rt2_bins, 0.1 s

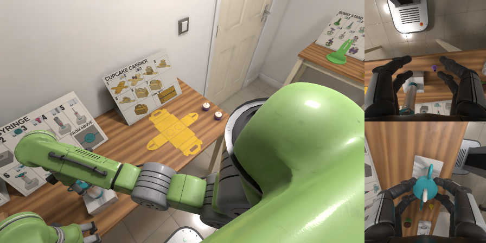R 489 71 189, 0 0 -100, -99 -14 0, 32, tips 19 -24 145, 18 24 145, -18 24 146, -18 -24 146. L 311 156 180, 0 0 -100, 14 99 0, 56, tips 19 36 147, 18 -36 146, -18 -35 147, -18 36 147. Base. Camera 87 -51 821, 46 -42 -79, -67 -74 0

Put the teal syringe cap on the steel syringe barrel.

0 128 128 128 128 128 86 220 128 128 128 128 128 128 128 128 128 128 128 128 128 128 128 128 128 128 143 128 128 128 128 128 128 128 128 128 128 128 128 128 128 128
